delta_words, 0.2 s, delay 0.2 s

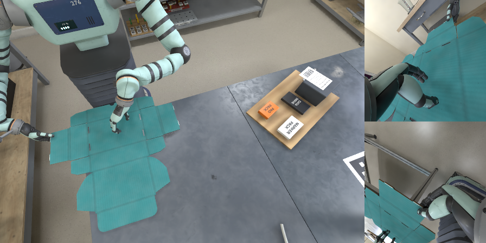R -561 720 321, 100 0 -5, 0 100 -1, 0, tips 13 33 104, 17 43 105, 5 43 105. L -263 694 365, 1 100 0, 52 0 86, 48, tips 12 -9 104, 17 -69 105, 3 -70 105. Base. Camera 1483, -1 88 47, 100 2 0

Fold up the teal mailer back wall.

R left 9 away 3 tipaway 0t502515494i500492497m500492496 L right 0 open 1t500500500i500500500m500500500 B500500500
